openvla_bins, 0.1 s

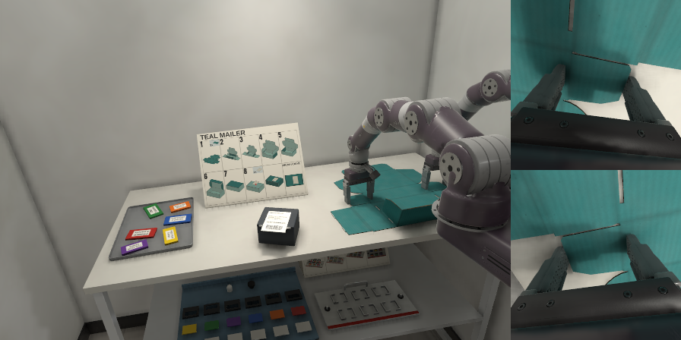R 711 56 1299, 5 92 40, -98 12 -16, 82. L 395 106 1257, 13 90 41, -97 19 -13, 82. Base. Camera 659, -9 -91 -41

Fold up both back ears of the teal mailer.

127 124 126 127 126 132 218 128 124 127 129 129 124 218 128 128 128
